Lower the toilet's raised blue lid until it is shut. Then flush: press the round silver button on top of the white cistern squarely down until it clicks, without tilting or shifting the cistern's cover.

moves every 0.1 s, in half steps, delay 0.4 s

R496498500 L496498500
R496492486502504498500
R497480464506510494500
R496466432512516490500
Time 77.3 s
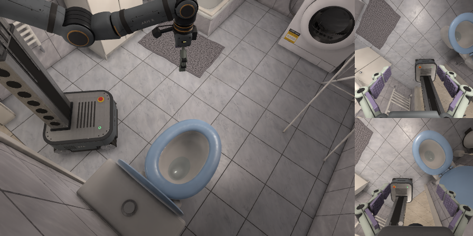C563 R509658391500600500512500401106e429618382 L496642499500600500512500401106e420613490

R492456408514522486500
R489446390516526484500
R485442382516528484500
R483436380516528486500
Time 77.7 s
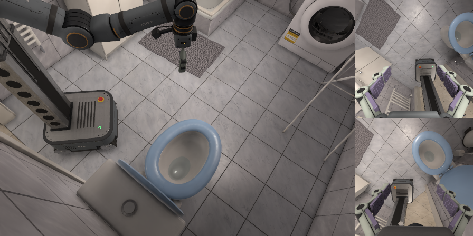C563 R509656388502600502508502400106e429619380 L496642499500600500512500401106e419613490

R481434381514526488500
R479432383512526488500
R479432383510526488500
R481432383508524490500
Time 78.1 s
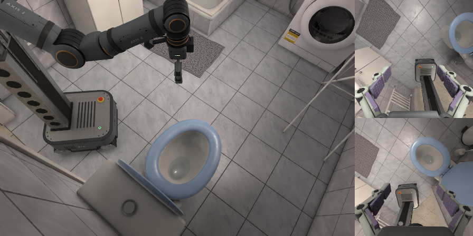C563 R507647369512599510494511401106e425623365 L496642499500600500512500401106e419613490

R483432384506524490500
R483430384504522490500
R481426383502522490500
R479424383502520492500
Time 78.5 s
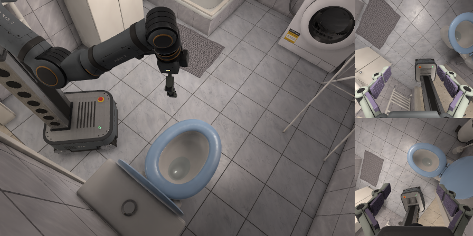C563 R504636349521597515480519404106e421620345 L496642499500600500512500401106e420613490

R479422385500520492500
R479422387498520492500
R479420391496518492500
R477420393494518492500
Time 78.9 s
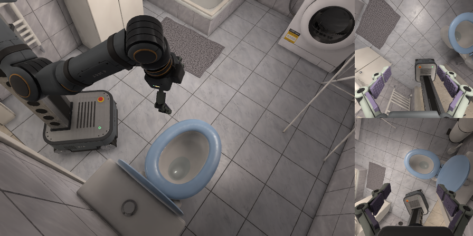C563 R502625329529595514468523408106e415613330 L496642499500600500512500401106e420613490

R475420395492516492500
R473424393490516492500
R467426393490516494500
R463430395490514494500
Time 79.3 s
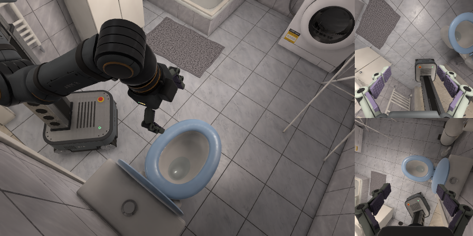C563 R499611309534593511459525412106e412603320 L496642499500600500512500401106e420613490

R458434403488512494500
R460444415488510494500
R462454433488510496500
R471470457
